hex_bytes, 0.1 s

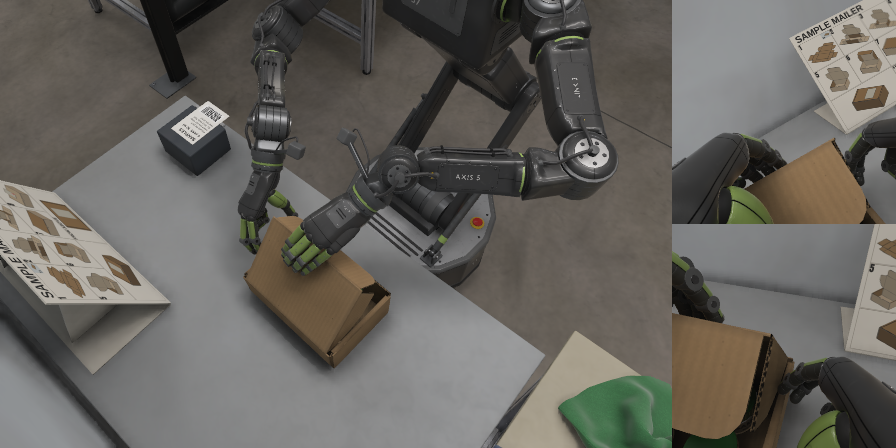R -135 930 548, 37 86 -35, -74 4 -67, 74, tips 9 2 124, 25 92 126, 6 91 125, -10 41 66, -21 39 60. L -70 855 489, -36 93 3, 72 26 65, 78, tips 15 0 124, 21 -94 125, 4 -94 125, -12 -94 122, -27 -94 108. Base. Camera 1801, -2 85 53, 100 2 0

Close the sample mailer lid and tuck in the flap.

80080080080080080041780E8008028008008008008008008008008008008008007E682185A800800800363800800800800800800800800800800800800800800800800800800
